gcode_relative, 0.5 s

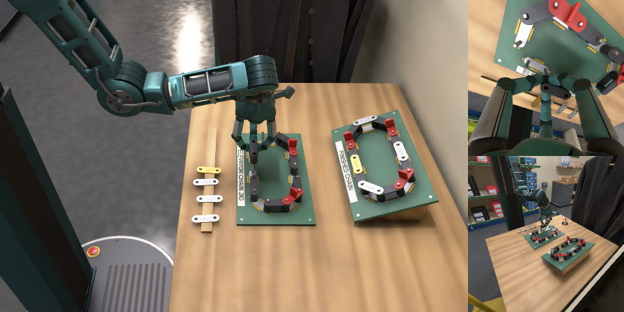R 485 45 69, -1 -4 -100, -6 -100 4, 13, tips 0 -15 151, 12 7 151, -13 7 151. Base. Camera 398 -681 752, 4 71 -70, 100 -5 1

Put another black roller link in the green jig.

G91 G1 X0.4 Y-1.3 Z-2.3 A-0.8 B-0.8 C-0.8 S0.3
